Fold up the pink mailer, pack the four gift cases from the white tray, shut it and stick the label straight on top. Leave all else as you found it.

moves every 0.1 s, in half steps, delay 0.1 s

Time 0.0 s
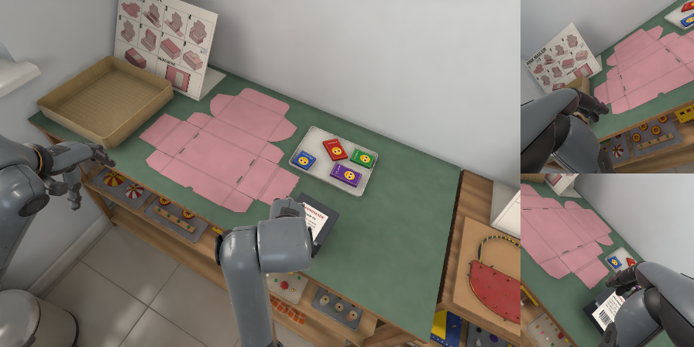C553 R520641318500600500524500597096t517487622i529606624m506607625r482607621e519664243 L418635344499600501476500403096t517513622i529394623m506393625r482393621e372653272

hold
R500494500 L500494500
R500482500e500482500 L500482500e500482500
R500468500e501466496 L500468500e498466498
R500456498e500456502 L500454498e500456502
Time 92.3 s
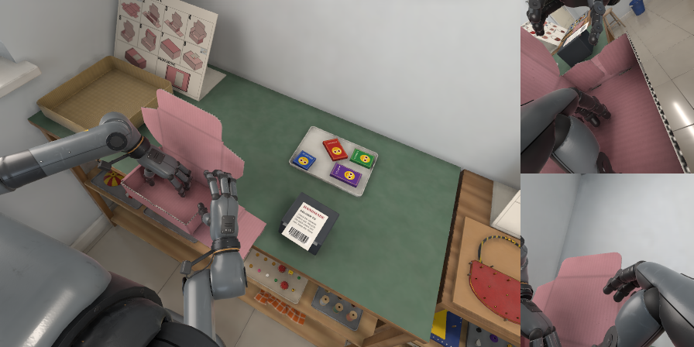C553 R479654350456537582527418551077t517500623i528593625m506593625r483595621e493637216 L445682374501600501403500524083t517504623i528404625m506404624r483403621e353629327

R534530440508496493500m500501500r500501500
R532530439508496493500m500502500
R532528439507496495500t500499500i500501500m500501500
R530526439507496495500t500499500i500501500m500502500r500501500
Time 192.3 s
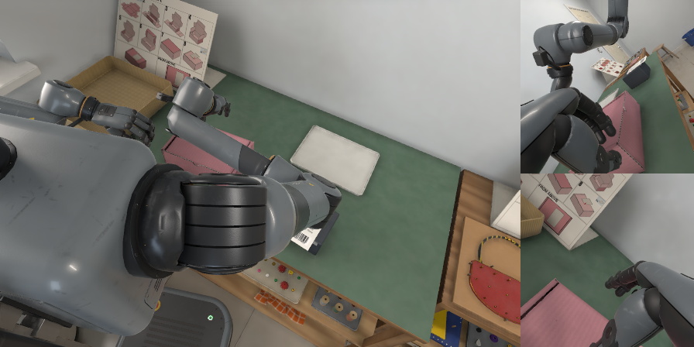C553 R475654412494600505530497595095t517493623i529603624m506605625r482603622e537620325 L426658398544590503411543511020t517471623i525435624m506435624r486435621e328578353

R579488438526488520500t500506499i499492499m500488500r501490500e585468363 L446490599491486521500
R587498421526488514500t500506500i499491499m500488500r501488500e575454346 L443490600491484525500t500503500i500498500m500497500r500497500
R585502412524490501500i499490500m500488500r501487500e556444346 L441488600490484526500
R577504408523492489500t500504498i499488500m500488500r501488500e535440358 L444488598490484528500t500502500i500498500m500498500r500498500
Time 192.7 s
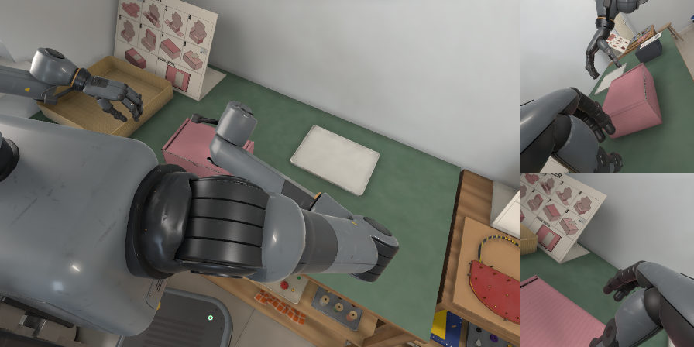C553 R491650401479595524522481596073t517502625i528592625m506592625r483592621e555613297 L412655420529596501404529498026t517474623i525432624m506432624r486432621e333573360

R563504409521496478500t500509499i499488500m500488500r501488500e514448378 L449490593492486529500
R549504417517502469500t500511500i499490500m500488500r501488500 L455492584492488529500t500502500i500498500m500499500r500499500
R533504432511510468500t499512500i499488500m500488500r501489500 L464494570492488525500r500499500
R524502448506514471500t500511500i499495500m500495500r500495500 L474494554496490518500
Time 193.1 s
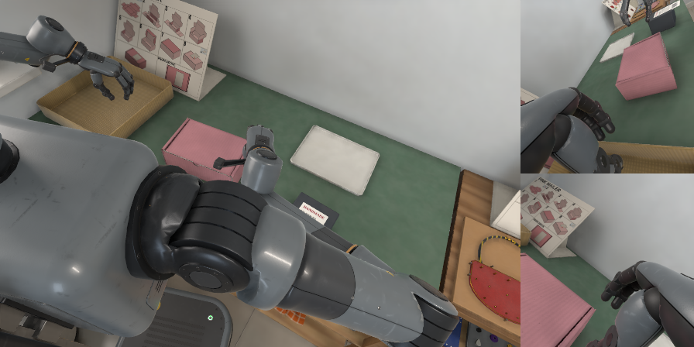C553 R507650380495592540515461591048t517512624i526577625m506576625r485575621e559602267 L399652441508600494402507484030t517476623i526430624m506430624r485430621e345570371

R512502472504510482500t500510500i499494500m500496500r500496500 L486498528498496510500
R504502491t500505499i500494499m500497499 L494500509
Rt501515497i499487497m500493498
Rt500502500i500500499m500499500
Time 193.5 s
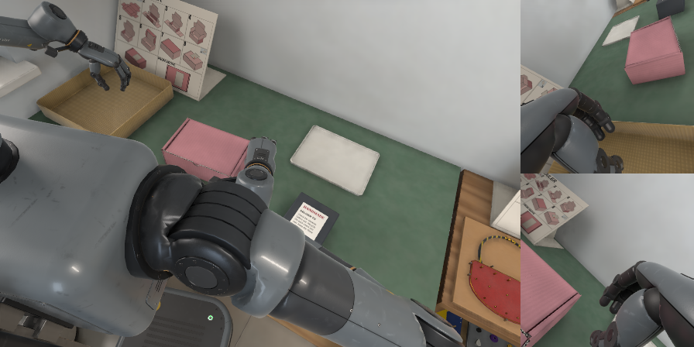C553 R509650375507590542515457589029t517523623i525568624m506569624r485570621e558602264 L396652447502600493402500481031t517477623i526429624m506430624r485429621e347570373

Rt500506499i500499500m500499500
Rt499495501i501506501m500503501
Ri500503501 B498500496
Rt500496501 B494500485
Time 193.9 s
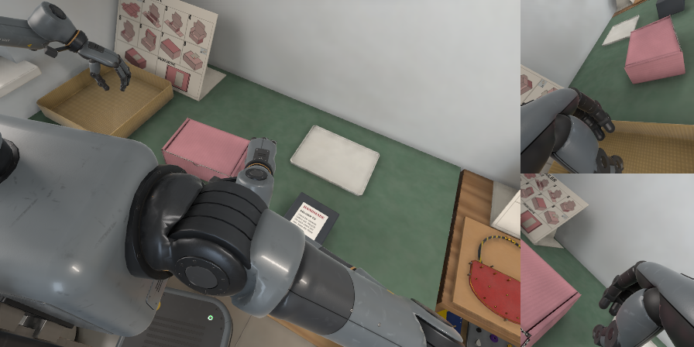C553 R509650375507591542516458589022t517528622i525566624m506568624r485570621e558602264 L396652447502600493402500481031t517477623i526429624m506430624r485429621e347570373

B487500469
R503500495 L505496495 B480501455
B475501446
L505494495 B472501443
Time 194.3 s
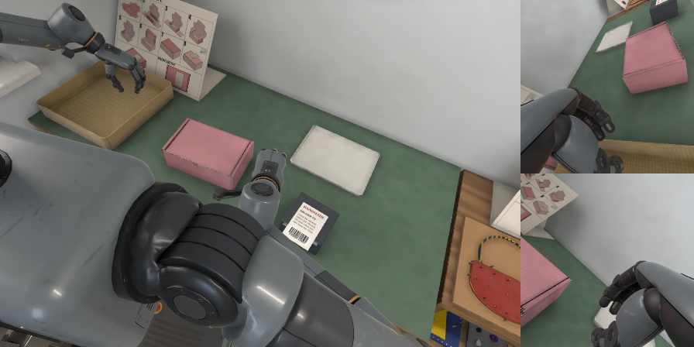C553 R517650363511591541524458587029t517524623i526569625m506570624r485570621e555602247 L411653445501600492400500491031t517477623i526429624m506430624r485429621e356570376

B470501441
B471501439
B474501442
B478501450
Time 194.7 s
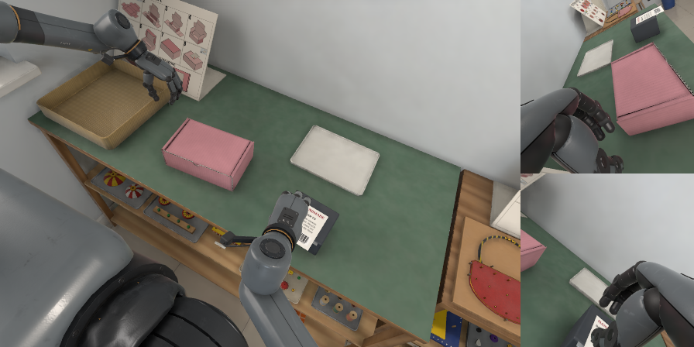C553 R528650333519591538541458581029t517524623i526569625m506570624r485570621e542602213 L440652434499600493401500510031t517477623i526429624m506430624r485429621e372570378

B483500463
L498502502 B490500478
L495504505500500500500 B496500492
R498500508498500500500 L494504507
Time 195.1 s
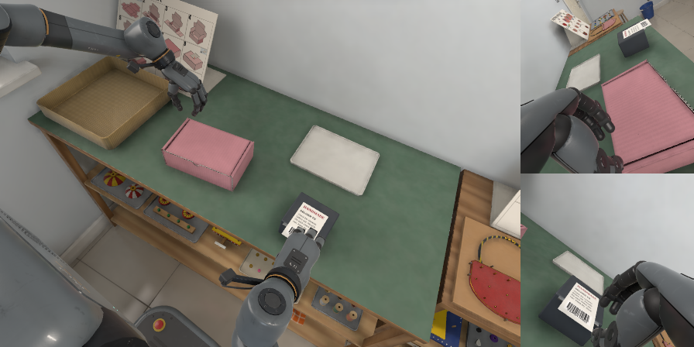C553 R532650313523590536550457575029t517524623i526569625m506570624r485570621e531602193 L457651424498600493403500522031t517477623i526429624m506430624r485429621e382570377

hold
hold
hold
hold
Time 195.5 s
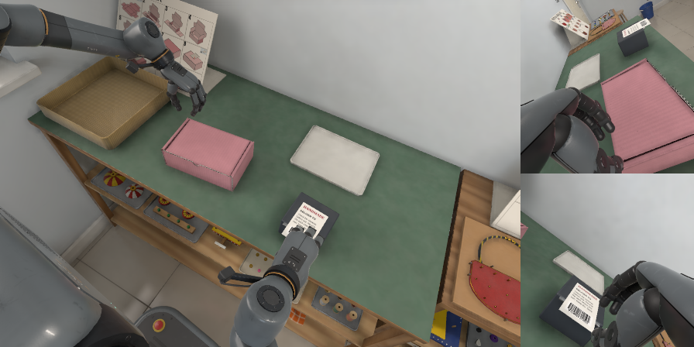C553 R531650315523591535550458576029t517524623i526569625m506570624r485570621e532602193 L456652425498600493402500522031t517477623i526429624m506430624r485429621e382570377

hold
hold
hold
hold
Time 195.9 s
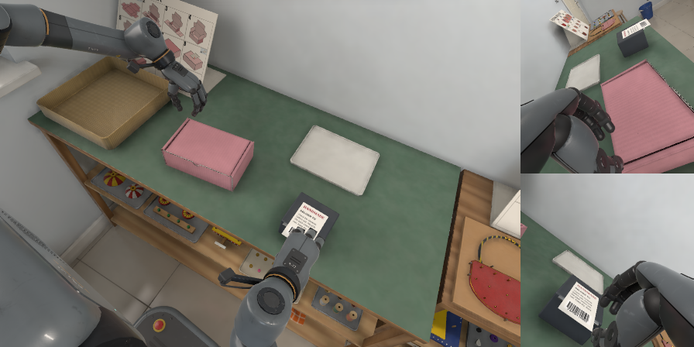C553 R531650314523591535550458575029t517524623i526569625m506570624r485570621e531602193 L456652425498600493403500522031t517477623i526429624m506430624r485429621e382570377

R492522500519500488500r500499500
R481546502536500475500t500505500i500498500m500499500r500498500e436562484
R478560505541500472500t500502500m500498500e447560501
R487564513541500472500t500506499i500497499e465556519
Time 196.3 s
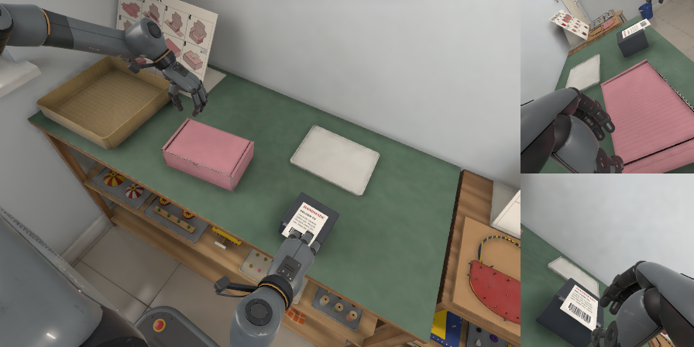C553 R531654315532583547546444568028t517525623i525569625m506569624r485569621e524609191 L457652425498600493403500523031t517477623i526429624m506430624r485429621e383570377

R498558520534498477500t500499500i500501500
R510544527526496483500i500501500
R518526531517498489500
R518510529
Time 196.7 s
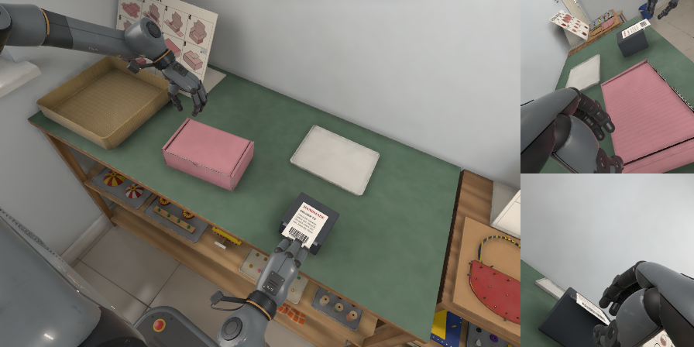C553 R531665320545560566534420550024t517527623i525568624m506568624r486568621e520620197 L457652425498600493403500523031t517477623i526429624m506430624r485429621e383570377

R517502526
R519500527r500499500
R514500519t500504500i500496500m500496500r500496500
R507500508
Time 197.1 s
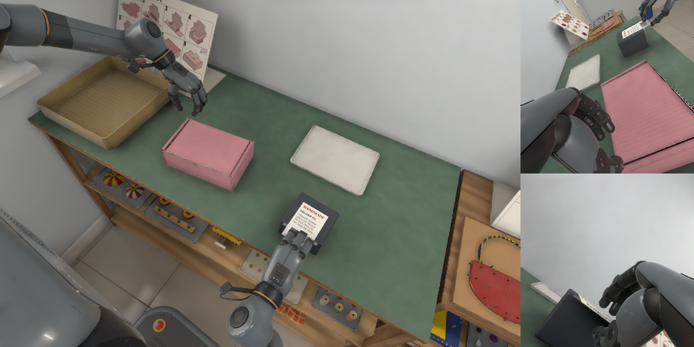C553 R535666326546557568532418547025t517526623i525568624m506568624r486567621e521623203 L456652425498600493403500523031t517477623i526429624m506430624r485429621e382570377

hold
Rt500504499
Rt500499500i500501500
Rt500502500i500499500m500499500r500497500
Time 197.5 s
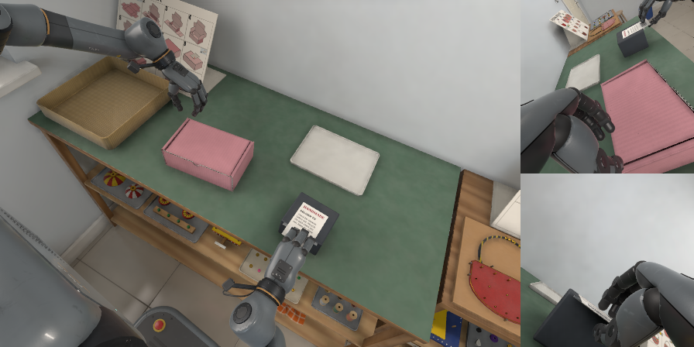C553 R536666327546557568532418548017t517530623i525564624m506564624r486564621e521623203 L456652425498600493403500523031t517477623i526429624m506430624r485429621e382570377

Rt500497501i500501500m500500501r500498500
Rt500503500i500496500m500496500r500496500
Rt500504500m500496500
Rt500504500i500496500
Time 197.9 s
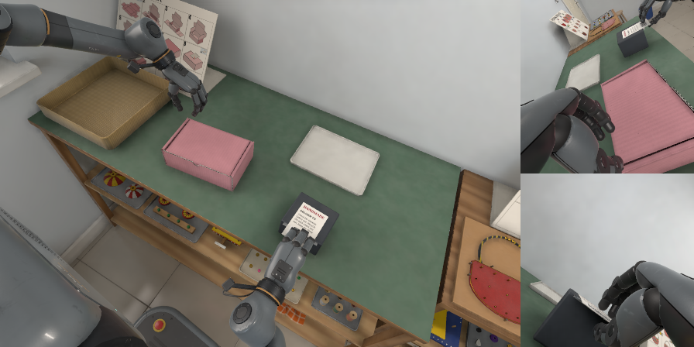C553 R536666327546557568532418548014t517531623i525563624m506562625r486561621e521623203 L457652425498600493403500523031t517477623i526429624m506430624r485429621e382570377

Rt500507498i500496499m500498499
Rt500499500i500500501m500499500
Rt500502500i500496500m500495500r500495500
hold
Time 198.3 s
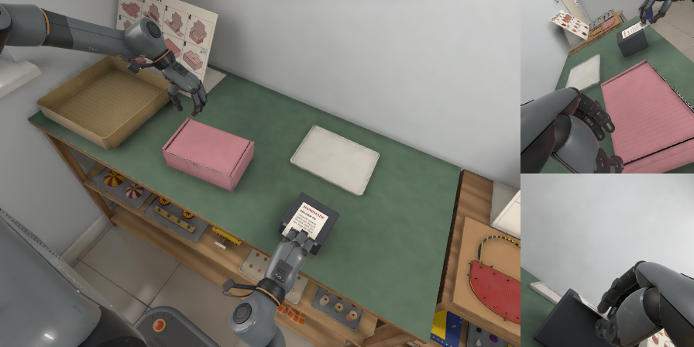C553 R536666327546557568532418548007t517536623i525560625m506559624r486559621e521623203 L457652425498600493403500523031t517477623i526429624m506430624r485429621e382570377

Rt500502501i499494500m500498500r500495500
Ri500495500m500501499r500496500
R500494500t500503499i500499499m500497499r500496500
R500484500t502516494i499492496m500494498
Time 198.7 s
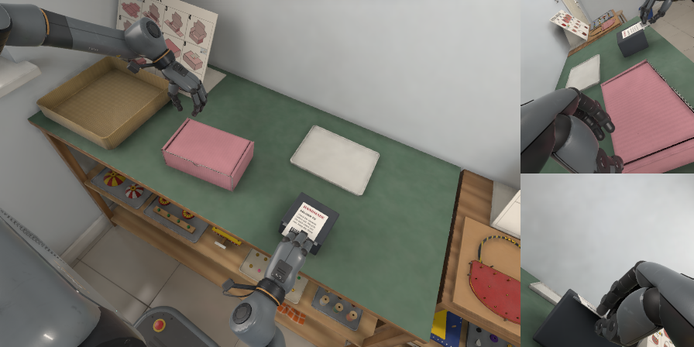C553 R535666327546557568532418547004t517536624i524555625m506557624r487553621e521623203 L456652425498600493403500523031t517477623i526429624m506430624r485429621e382570377

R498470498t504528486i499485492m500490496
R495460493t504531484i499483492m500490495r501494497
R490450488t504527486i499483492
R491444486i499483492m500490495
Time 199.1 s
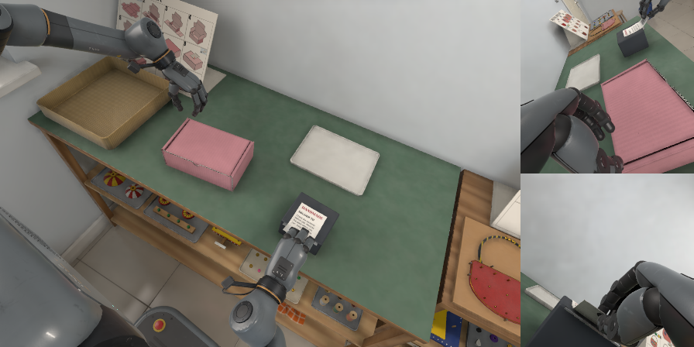C553 R535660326546558568532418548000t517543621i524553623m506554624r487551621e521621201 L457652425498600493403500523031t517477623i526429624m506430624r485429621e382570377

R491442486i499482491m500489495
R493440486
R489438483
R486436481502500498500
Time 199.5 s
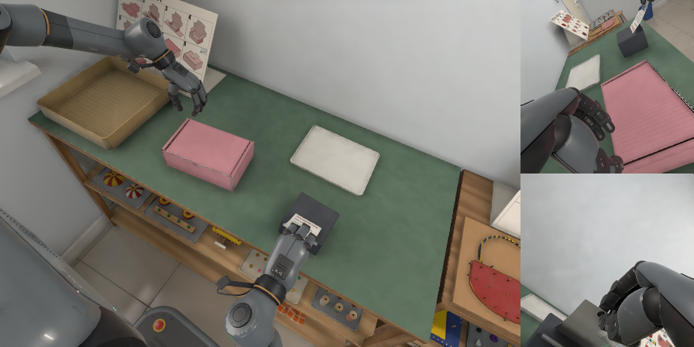C553 R533648323545558568532419548000t516544621i524554624m506555625r487546619e522616195 L457652425498600493403500523031t517477623i526429624m506430624r485429621e382570377

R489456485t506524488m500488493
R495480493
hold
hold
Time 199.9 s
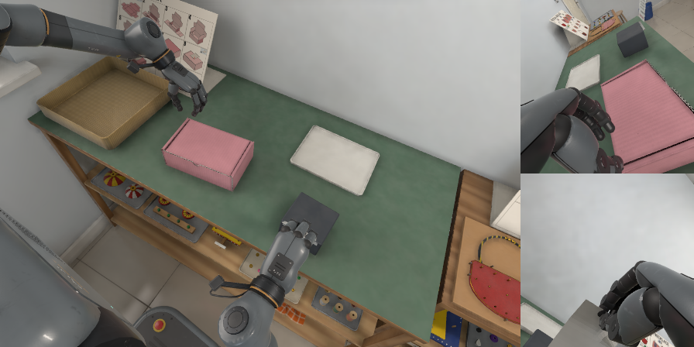C553 R531638320546557568532418548000t516544621i524554624m506555625r487546619e522612191 L456652425498600493403500523031t517477623i526429624m506430624r485429621e382570377

R481496529500498500500
R458490560500496502500t506523488m500486492
R441486583501496504500e480582571
R430484597502496502500e476584591
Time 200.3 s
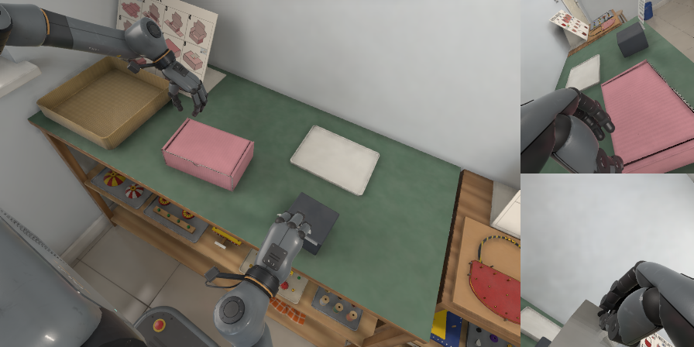C553 R527637326544558569532418548000t516544621i524554624m506555625r487546619e519619196 L457652425498600493403500523031t517477623i526429624m506430624r485429621e383570377

R424486602502496500500e465580605
R416486604506496499500e457572613
R414488602506498499500e453558619
R414488604506498499500e451544620
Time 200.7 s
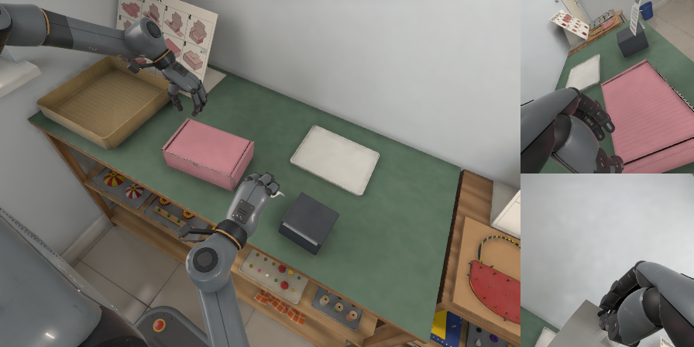C553 R510635348543556571532417547000t516544621i524554624m506555625r487546619e512637218 L457652425498600493403500522031t517477623i526429624m506430624r485429621e382570377

R414488604506498501500t507522489e449528620
R416494604508498502500e452514616
R418506603508496500500e459502610
R421520599510492500500
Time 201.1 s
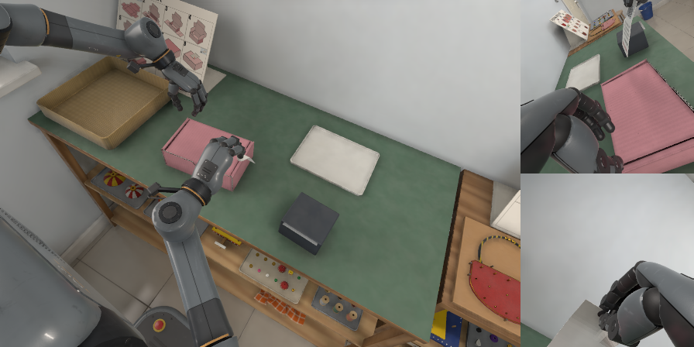C553 R489633374542552574532415542000t516544621i524554624m506555625r487546619e498643251 L456652425498600493403500522031t517477623i526429624m506430624r485429621e382570377

R430536587513490497500
R439548573513488495500m500485491
R456552552511490496500
R473552529507494497500
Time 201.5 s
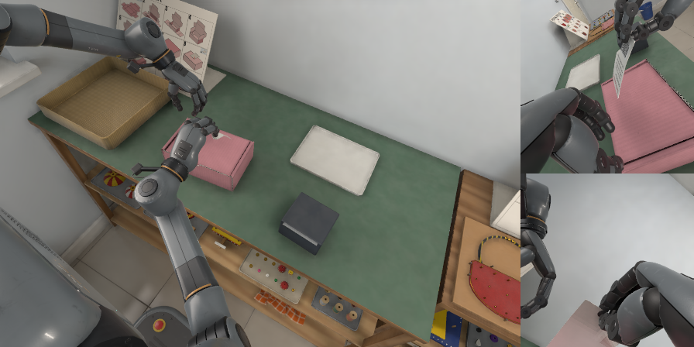C553 R475639391539544581527411536000t516544621i524554624m506555625r487546619e494640266 L456652425498600493403500522031t517477623i526429624m506430624r485429621e382570377

R488556510498496502500
R497556495491498504500
R497550487489500506500
R495542485486500507500
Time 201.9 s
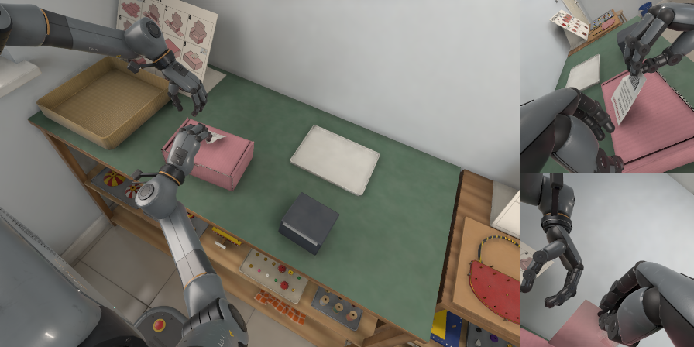C553 R471650394537544582526411537000t516544621i524554624m506555625r487546619e492639270 L456652425498600493403500523031t517477623i526429624m506430624r485429621e382570377

R494532489484500507500
R496524491484500507500e500504490
R498520491484500509500e506502493
R500518492486500507500t507521490m500485490e502502492
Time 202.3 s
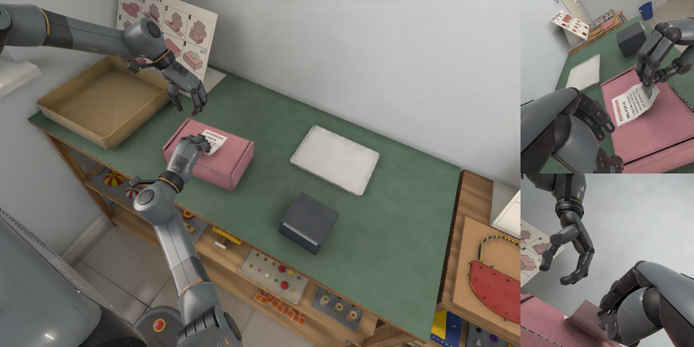C553 R469658391534555576530417546000t516544621i524554624m506555625r487546619e490640267 L456652425498600493403500523031t517477623i526429624m506430624r485429621e382570377

R499512496491500504500e499502494
hold
hold
hold
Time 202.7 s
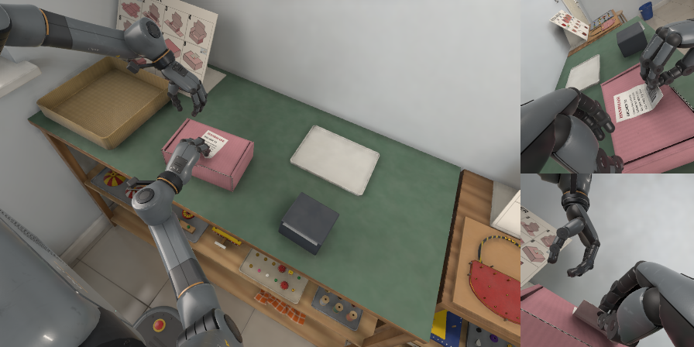C553 R469661390532561572533421552000t517543621i524554624m506554623r487547619e490640267 L456652425498600493403500522031t517477623i526429624m506430624r485429621e382570377

L505518479
L507538459
L507544457
L507538467502498500500
